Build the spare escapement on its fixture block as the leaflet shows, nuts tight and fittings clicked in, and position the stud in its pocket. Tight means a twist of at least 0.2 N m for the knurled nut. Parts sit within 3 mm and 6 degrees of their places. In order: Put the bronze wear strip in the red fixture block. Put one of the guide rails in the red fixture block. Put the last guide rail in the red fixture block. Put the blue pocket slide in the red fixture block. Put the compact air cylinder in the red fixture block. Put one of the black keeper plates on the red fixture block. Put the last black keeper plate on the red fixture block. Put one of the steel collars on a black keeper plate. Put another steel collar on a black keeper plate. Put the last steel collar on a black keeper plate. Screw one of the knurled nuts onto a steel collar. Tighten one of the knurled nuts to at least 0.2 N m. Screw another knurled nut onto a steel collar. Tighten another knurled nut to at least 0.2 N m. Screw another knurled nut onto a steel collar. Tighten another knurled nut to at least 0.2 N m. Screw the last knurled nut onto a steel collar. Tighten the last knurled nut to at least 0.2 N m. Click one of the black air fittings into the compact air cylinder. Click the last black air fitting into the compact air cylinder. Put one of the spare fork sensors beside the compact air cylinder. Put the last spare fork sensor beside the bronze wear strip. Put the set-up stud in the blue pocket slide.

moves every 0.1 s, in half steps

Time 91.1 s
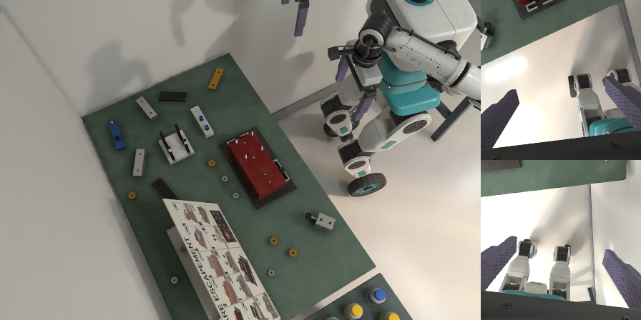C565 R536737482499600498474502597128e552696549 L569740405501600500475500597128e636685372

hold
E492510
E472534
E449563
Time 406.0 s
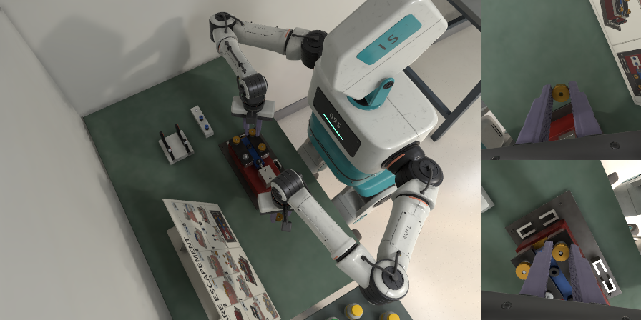C565 R503795407498600502598502479025e479744479 L522788331499600501401499484025e571725277

R500502500500596500500e500490506
R500502500500600500500
R500502500500602500500
R501502498500602500500
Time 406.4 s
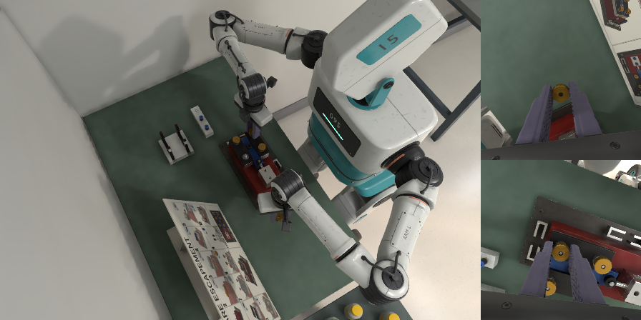C565 R501795408500600502557502418025e479743479 L522788331499600501401500484025e571725277

R501502498500600500500
R498502499500600500500
R498502499499602502500e501492504
R498502499499602502500
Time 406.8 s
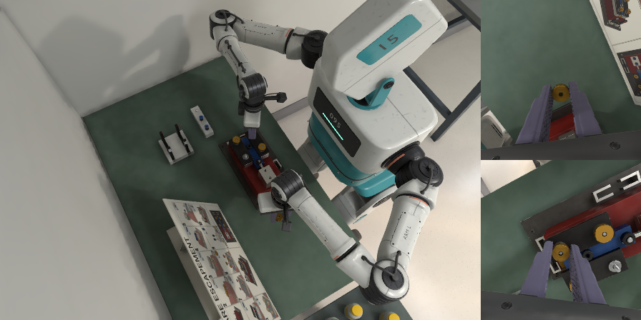C565 R500795409501600502483502401025e479742480 L522788331499600501401499484025e571725277

R500500500500602500500
R500500500500602500500
R500500500500600500500
R498500499500600500500e500490506
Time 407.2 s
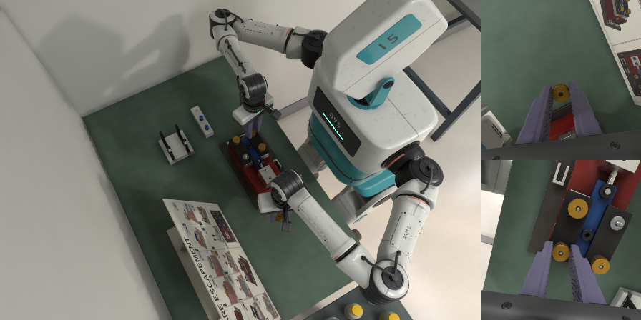C565 R500795411502600500419502442025e479741480 L522788331499600501401500484025e571725277

R498500499500602500500
R498500499500602500500
R498500499500600500500
R498500499500600500500
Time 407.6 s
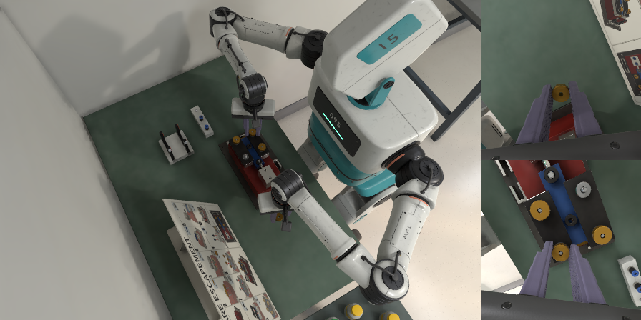C565 R502795412502600499401502515025e479740480 L522788331499600501401500484025e571725277

R498500499500602500500
R498500499500602500500e499490502
R498502499500602500500
R498500499500602500500
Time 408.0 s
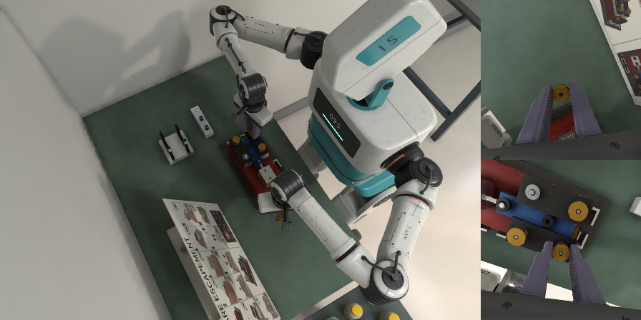C565 R504796412500600498440502580025e479739480 L522788331499600501401500484025e571726277

R500500500500602500500
R500502500500600500500
R500502500500600500500
R500502500500602500500
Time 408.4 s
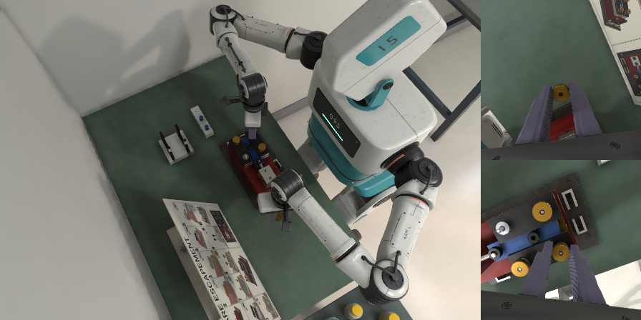C565 R505796411499600498512502599025e479738481 L522788331499600501401499484025e571726277

R500500500500600500500e500492500
R500500500500588500500
R500500500500572500500
R500500500500544500500
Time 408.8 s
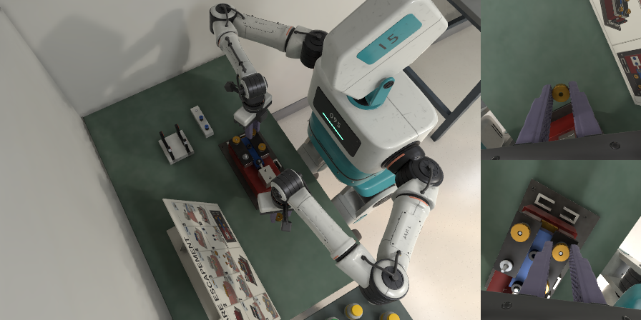C565 R505796409498600499569502572025e479737481 L522788331499600501401500484025e571725277

hold
hold
R500500500500518500500
R500500500500530500500
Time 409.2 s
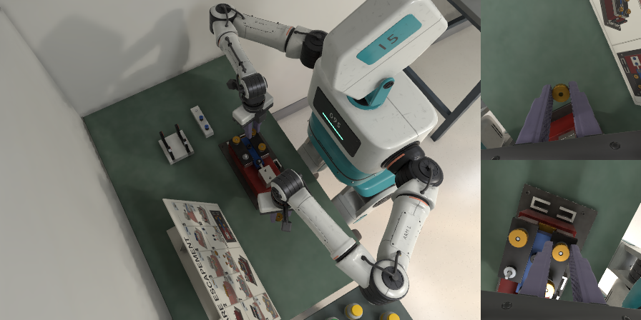C565 R505796409498600500577502564025e479737481 L522788331499600501401500484025e571725277

R500500500500522500500
hold
hold
R500500500500500500515
R500500500500500500510
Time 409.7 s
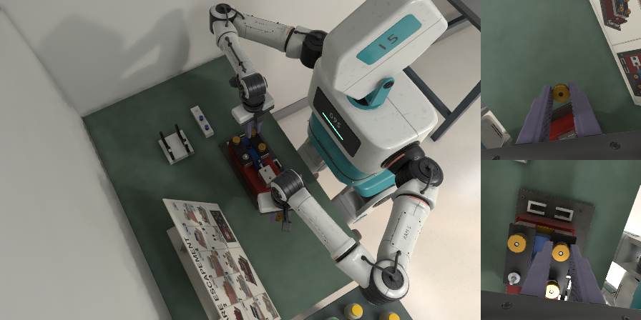C565 R505796409498600500583502556024e479737481 L522788331499600501401500484025e571725277

hold
hold
hold
hold
R500500500500498500500
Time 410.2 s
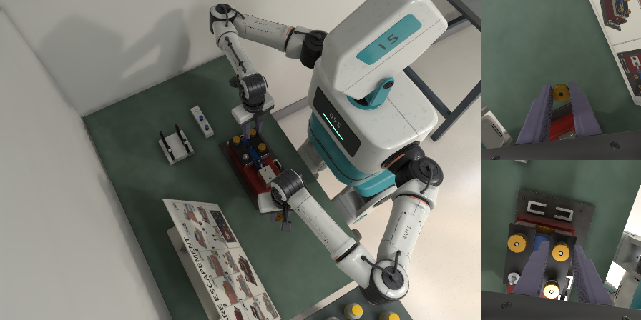C565 R505796409498600500583502556034e479737481 L522788331499600501401500484025e571725277

R500500500500484500500
R500500500500468500500
R500500500500452500500e502496501
R500500500500436500500
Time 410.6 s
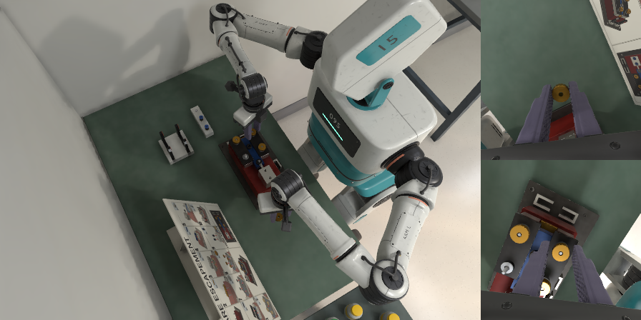C565 R505796409498600499563502578034e479737481 L522788331499600501401500484025e571725277

R500500500500424500500
R500500500500416500500
R500500500500424500500
R500500500500440500500
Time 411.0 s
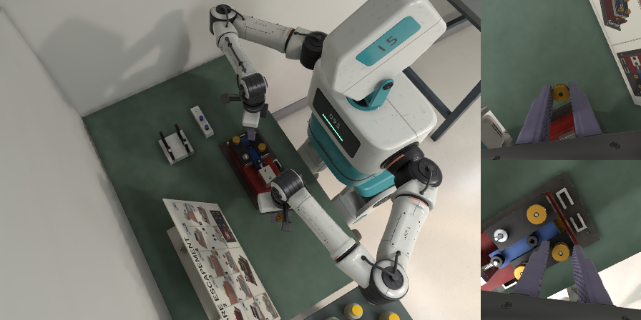C565 R505796411499600498510502599034e479738481 L522788331499600501401500484025e571726277

R500500500500466500500
R500500500500488500500
hold
R500500500500500500466
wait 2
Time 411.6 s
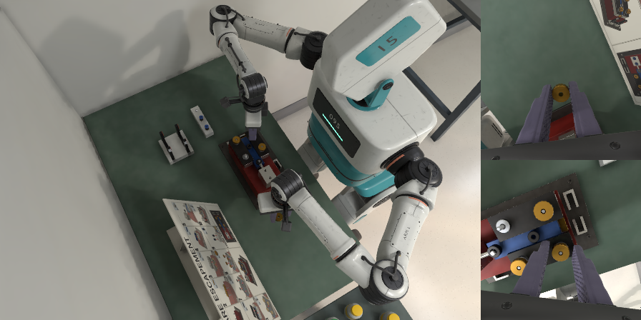C565 R505796411499600498500502600034e479738481 L522788331499600501401500484025e571726277

hold
hold
hold
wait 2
R500500500500516500500
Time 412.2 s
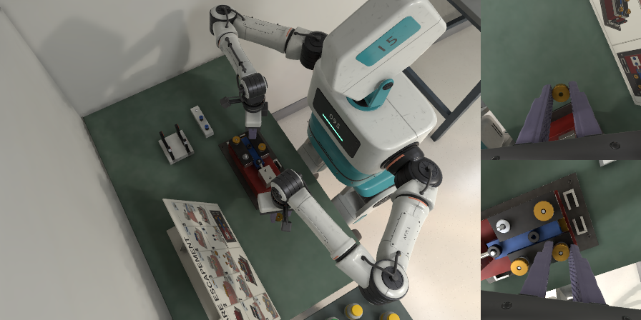C565 R505796411499600498500502600024e479738481 L522788331499600501401500484025e571726277

R500500500500534500500
R500500500500550500500
R500500500500562500500e501490503
R500500500500574500500
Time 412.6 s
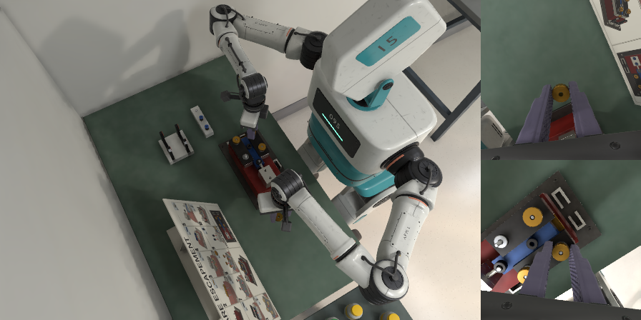C565 R505796410498600499532502595025e479737481 L522788331499600501401500484025e571726277

R500500500500580500500
R500500500500572500500
R500500500500560500500
R499500502500536500500
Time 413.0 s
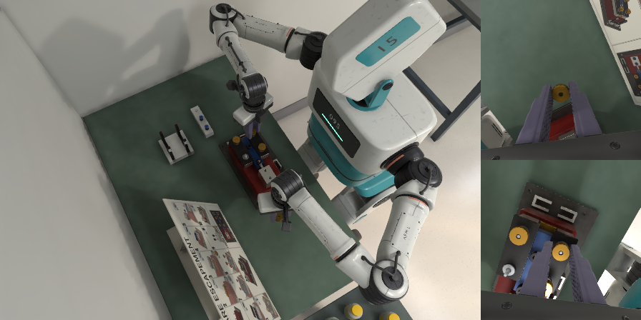C565 R505796409498600500575502566025e479737481 L522788331499600501401500484025e571726277

hold
hold
R500500500500500500515
R500500500500500500513
hold
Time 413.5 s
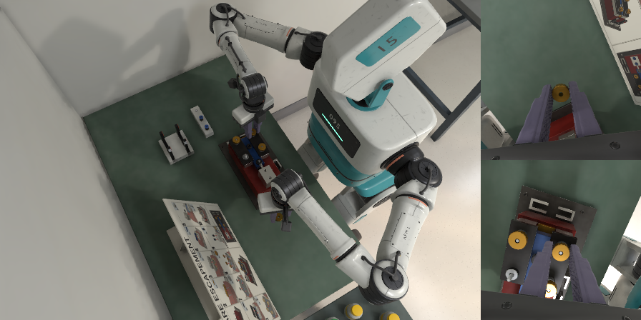C565 R505796409498600500579502562024e479737481 L522788331499600501401500484025e571726277

hold
hold
hold
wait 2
R499476502500494500500 L496500505500496500500
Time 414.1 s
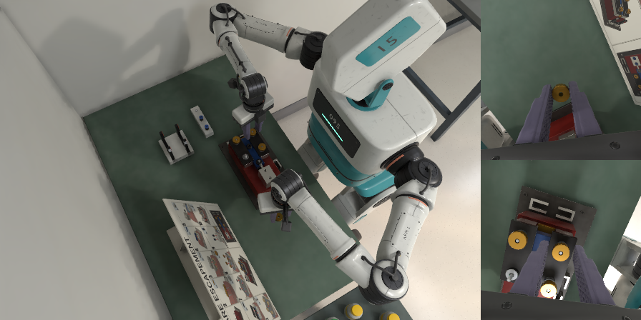C565 R505796409498600500579502562038e479737481 L522788331499600501401500484025e571726277

R497452501500486500500 L494498513500494500500
R492448506500476500500 L494496519500492500500
R486456510500466500500 L492496523500490500500
R479476514500464500500 L490494524500490500500
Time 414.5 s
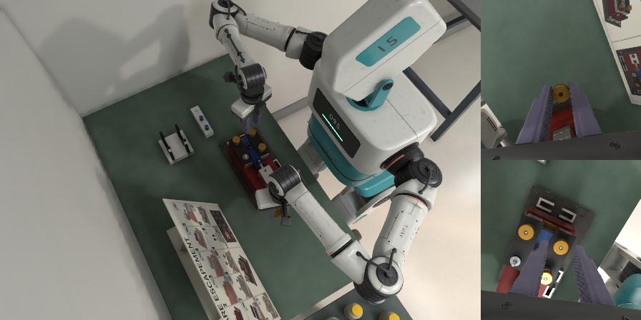C565 R503785410498600499566502575038e480733482 L521787335500600501402500478025e568725280

R472494516502464501500 L490494524500490500500
R468502519502464501500 L490496524502488501500
R470504520500464500500 L490496524502488501500
R470504520500462500500 L492496525500490500500
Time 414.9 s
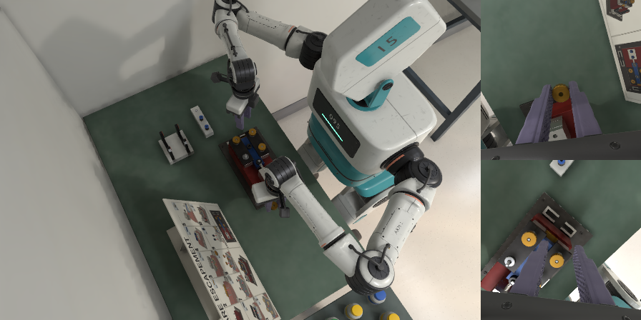C565 R497785415498600499543502590038e483735487 L519786340500600501405500470025e563724283

R468504519500462500500e513502523 L491496527500490500500
R468504519500464500500 L490496524500490500500
R468506519500464500500 L490496524500490500500
R470504520499464502500 L490496524499488502500
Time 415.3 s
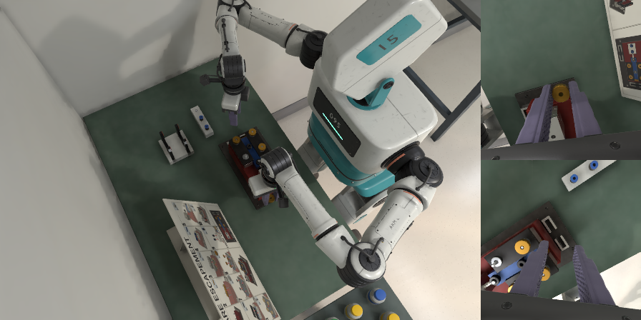C565 R490786420499600498516502599038e486736492 L517786346500600501407500463025e559722287

R470502520501464503500 L490494524501488503500
R470502520502464501500 L490496524502490501500
R470502520500462500500 L488496523500490500500
R470502522500462500500 L487496525500488500500
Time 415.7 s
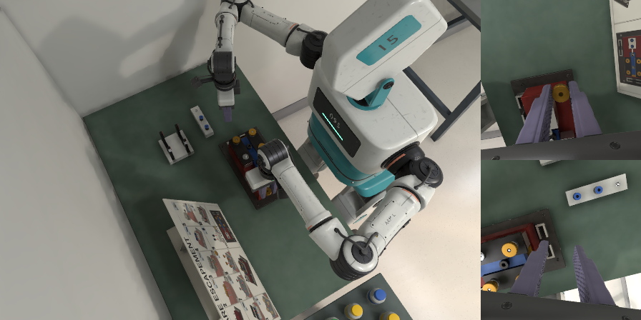C565 R483786425499600498487502599038e488737496 L514785352499600501411499455025e555721291

R470502522500464500500 L487498525500488500500
R470502520499464502500 L488498523500490500500
R470502520501464503500 L489500526500490500500
R470502522502464501500 L491500528500490500500
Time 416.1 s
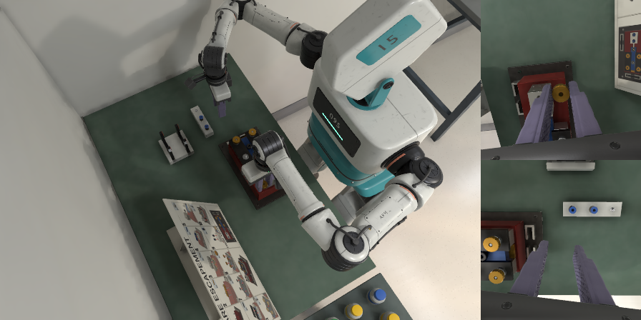C565 R477787430500600497464502593038e490738499 L512784357499600501415500448025e551720295

R470502522500464500500 L489502526500490500500
R470502520500462500500 L489502526501488503500
R471504518500462500500 L489500528501488503500
R474506515499464502500 L489500528500490500500
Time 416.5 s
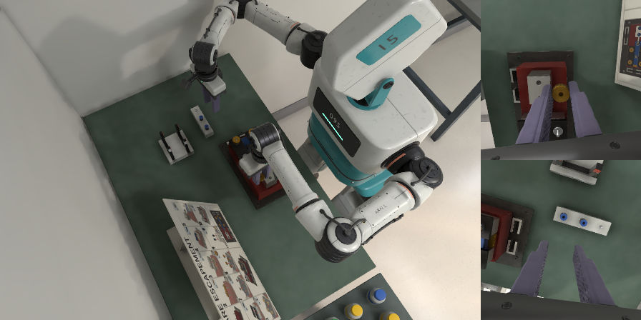C565 R468787435501600498436502577038e492738501 L509784364498600501420499440025e547719300

R477508513499464502500 L489500528500490500500
R482510511502464501500 L487500527500490500500
R485512506502464501500 L487502527500490500500
R488512504500464500500 L489502528500488500500
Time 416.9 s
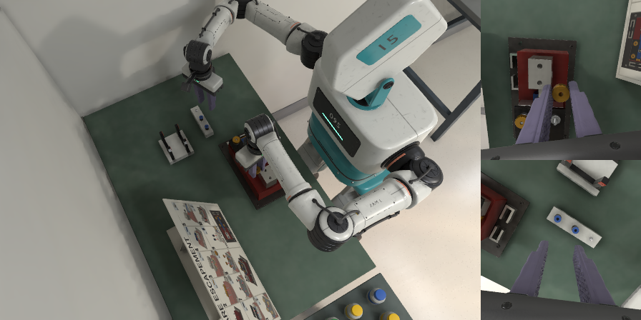C565 R463790437501600498417502556038e492739502 L507785370499600500425500434025e543719306

R489512503500464500500 L489500528501488503500
R491514501499464502500 L489498528501490503500
R492516497499462502500 L491498528500490500500
R494516500500462500500 L491500528500490500500
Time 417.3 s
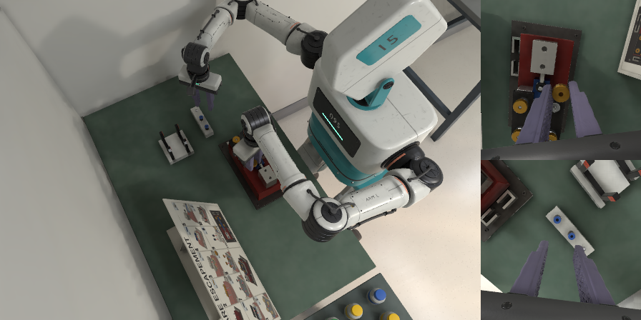C565 R461793438501600498405502530038e493740502 L504785376499600500431499428025e540718312

R494514500500464500500e498498499 L489502528500490500500
R494514500500464500500 L489502526500488500500
R494514500500464500500 L489500526500488500500
R494516500500464500500 L490502524502490501500
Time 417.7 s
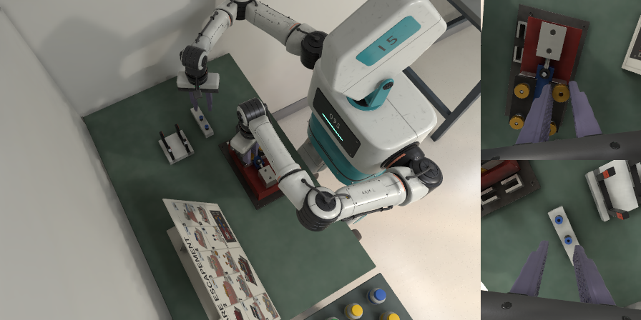C565 R458796437502600499400502502038e492740501 L502785382499600500438499422025e538718318

R494516500500464500500 L491506522502490501500
R494516498500464500500 L492512518500488500500
R494514500499464502500 L492516516500490500500
R494512500499468502500 L494518511500492500500
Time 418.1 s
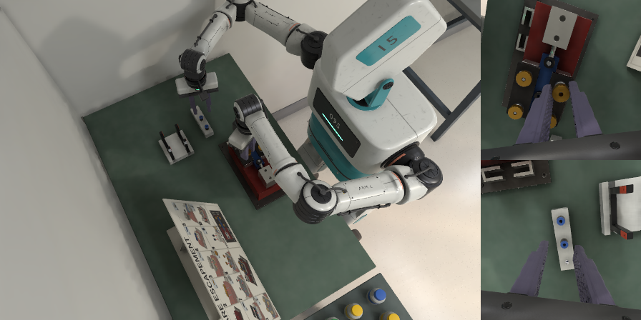C565 R457799437502600500403502478038e492741501 L500787386499600500443500417025e536719322

R496512501500472500500 L496516507500492500500
R496510499500480500500 L496514505499492502500
R496506499500486500500 L497510503
L499504502500498500500
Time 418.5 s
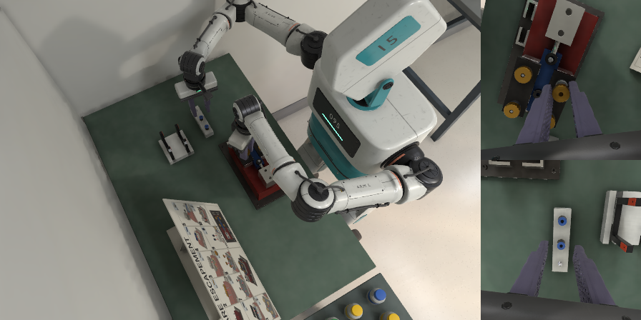C565 R455802436502600500409502458038e492742501 L499791388498600500448499414025e536721324

hold
hold
L500502500
hold
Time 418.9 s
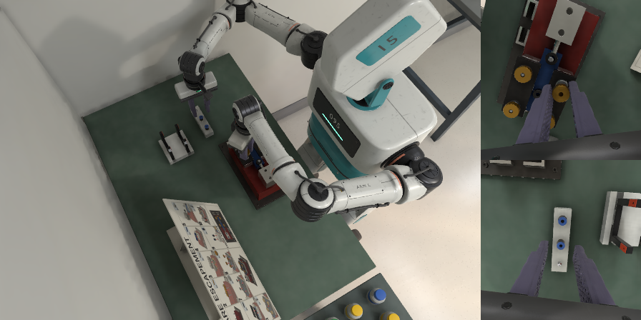C565 R455802436502600500409502458038e492742501 L499791388499600500449499414025e535721324

L500504500
L500504500
L500504500
L500504500
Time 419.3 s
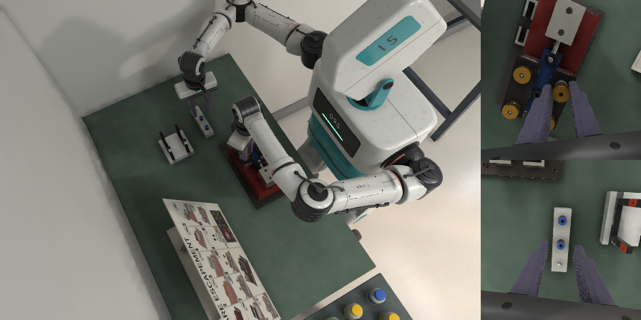C565 R455802436502600500409502458038e492742501 L499792388499600500449499414025e535721324

L500506500
L500506500
L499504502
L499504502
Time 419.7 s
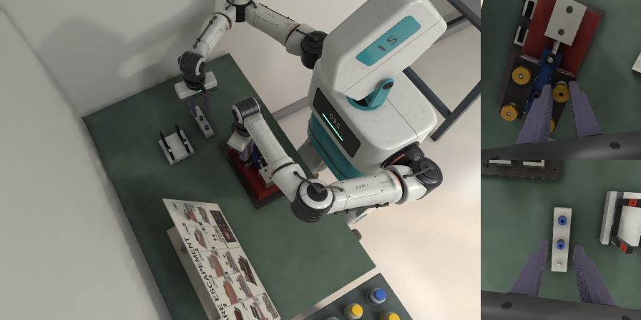C565 R455802436502600500409502458038e492742501 L499793388499600500449499414025e535722324

hold
L499502502
hold
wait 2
L500502500
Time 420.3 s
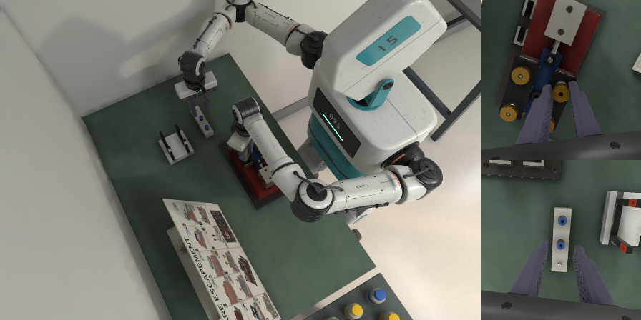C565 R455802436502600500409502458038e492742501 L499793388499600500449499414025e535722324

L500504500
L500506500
L499506502
L500504500
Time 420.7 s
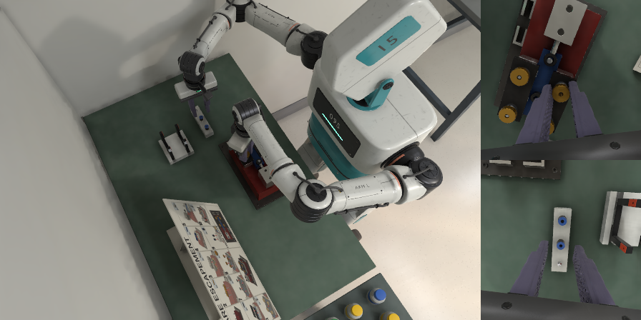C565 R455802436502600500409502458038e492742501 L499795388499600500449499414025e535723324

L500504500
hold
hold
L499504502502516501500
L499504502502534501500
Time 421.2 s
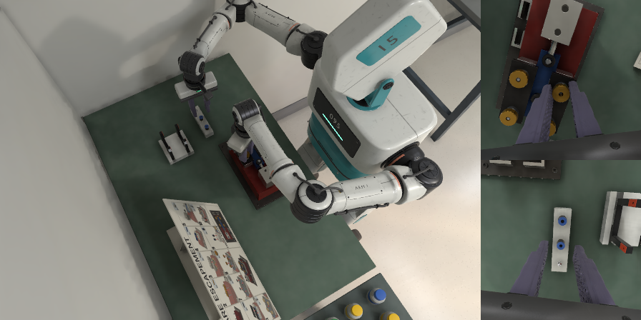C565 R455801436502600500409502458038e492742501 L499795388499600500442499419025e535723323

L499504502500554500500
L499504502500570500500
L499504504500586500500
L499504504500596500500
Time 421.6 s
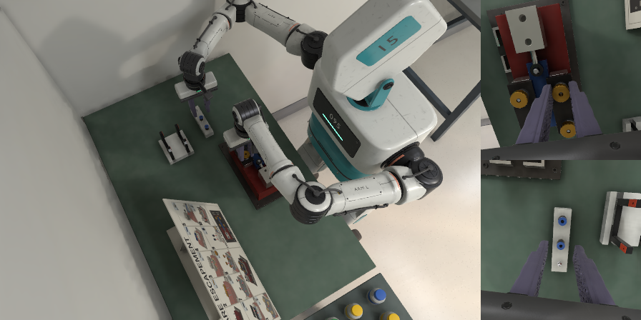C565 R455801436502600500409502458038e492742501 L498795387499600501407499462025e535725323

L499504504500602500500
L499504502500602500500
L499504502501602498500
L501502503501602498500
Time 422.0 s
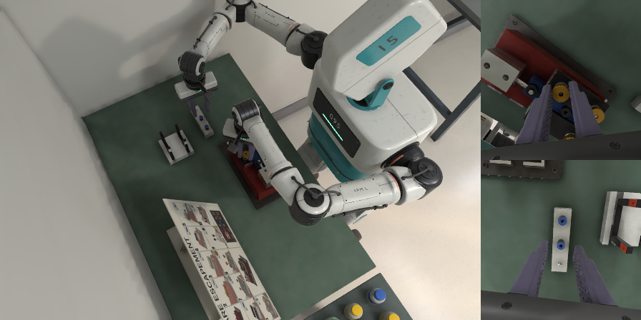C565 R455802436502600500409502458038e492742501 L497795386500600501407500538025e534727323

L501502503500602500500
L501504503500604500500
L501502503500604500500
L501502503501602498500
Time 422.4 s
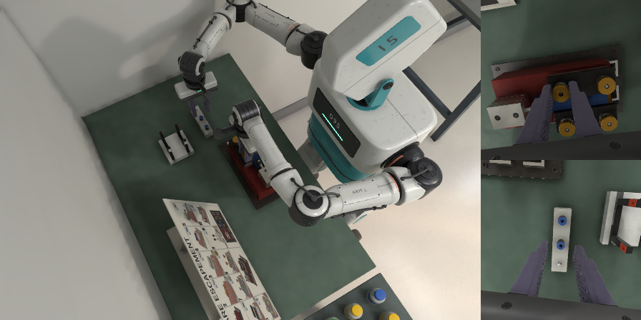C565 R455802436502600500409502458038e492742501 L496795387500600501460499592025e534729323

L501502503500602500500
L501502503500602500500
L502502501498602499500
L502504501498600499500
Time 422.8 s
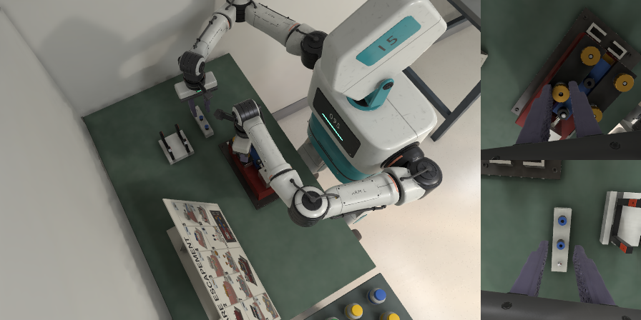C565 R455802436502600500409502458038e492742501 L495795388501600500535500594025e534730323

L502502501498588499500
L502502501498570499500
L502502501500540500500
hold
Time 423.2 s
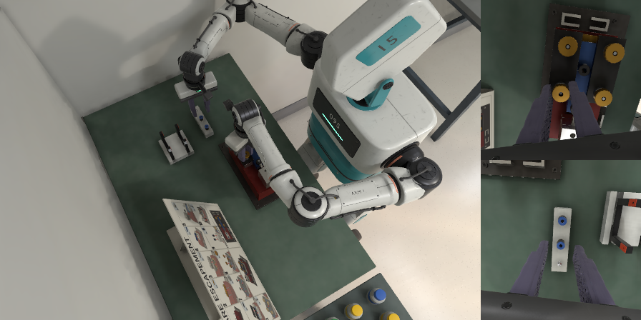C565 R455802436502600500409502458038e492742501 L495795389501600500570500571025e534731323

hold
L502502501498500499515
L502502501498500499509
hold
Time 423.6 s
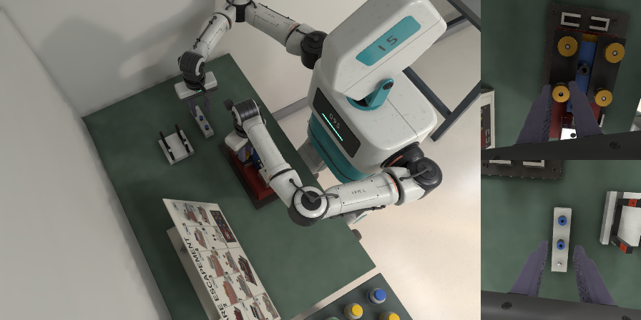C565 R455802436502600500409502458038e492742501 L495795389501600499570500571025e534731323

hold
hold
hold
L498500499500498500500
L500500500500486500500
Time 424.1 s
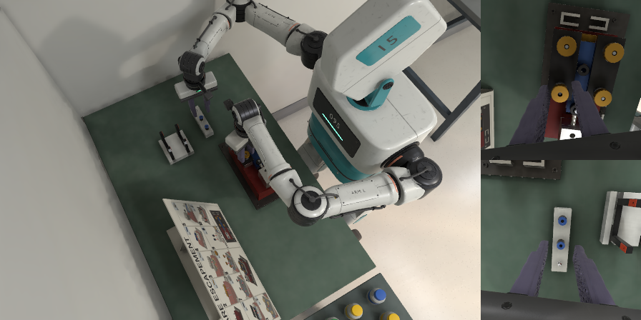C565 R455802436502600500409502458038e492742501 L495795389501600499570500571034e534731323

L500500500500468500500
L501498498500448500500
L501498498500430500500
L500500500500416500500
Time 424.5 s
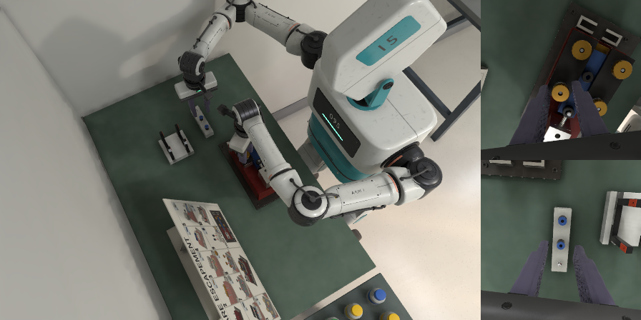C565 R455802436502600500409502458038e492742501 L495795388501600499539500592034e534731323

L499500502502406501500
L499500502502400501500
L501500498500398500500
L499500497500400500500
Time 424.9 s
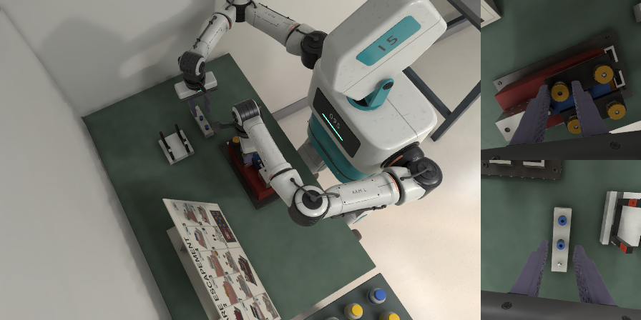C565 R455802436502600500409502458038e492742501 L496795387501600501465500594034e534729323

L500500500500400500500
L500500500500400500500
L500500500500400500500
L500500500500400500500
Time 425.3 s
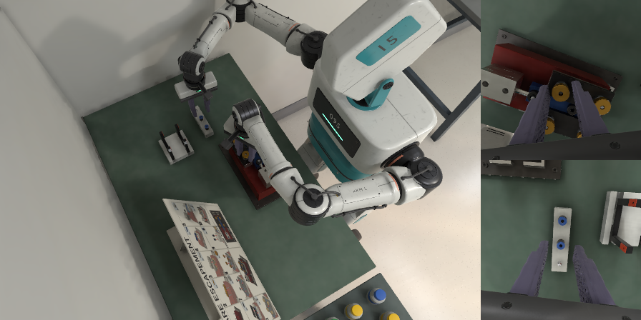C565 R455802436502600500409502458038e492742501 L497795386500600501410500544034e534728323

L499500502500400500500e502486501
L499500502502400501500
L500500500502398501500
L501500498500398500500
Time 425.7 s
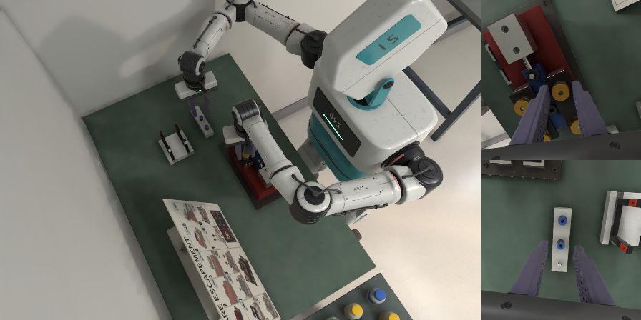C565 R455802436502600500409502458038e492741501 L498795387499600501405500468034e535725323

L500498500500400500500
L499500502500400500500
L500500500500400500500
L500500500500400500500
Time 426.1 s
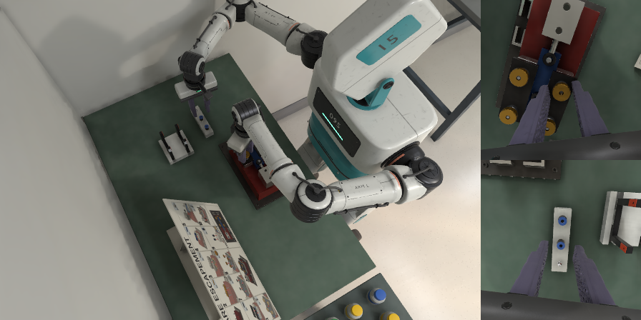C565 R455802436502600500409502458038e492741501 L499795389499600500454500411034e535723324

L500500500500400500500
L500500500500400500500
L500500500500400500500e505478504
L500500500500400500500
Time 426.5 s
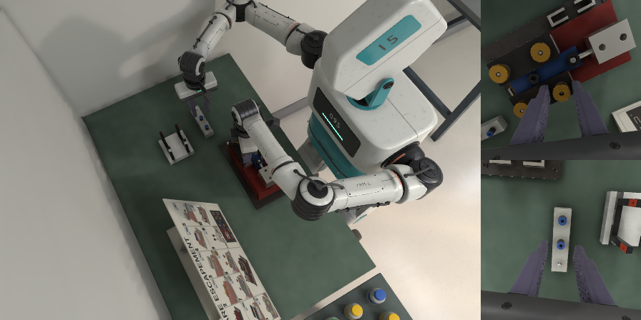C565 R455802436502600500409502458038e492742501 L498795390499600499529500404034e536719324

L500500500500400500500
L501500498500400500500
L500500500500400500500
L502500501500400500500
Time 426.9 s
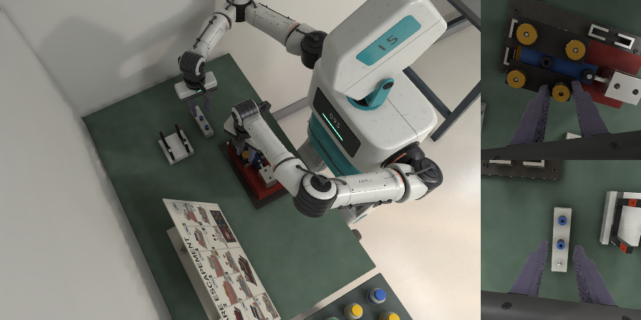C565 R455802436502600500409502458038e492742501 L497795390500600499587500451034e536715325

L500500500500402500500
L501500498500414500500
L498500499500432500500
L500500500500462500500
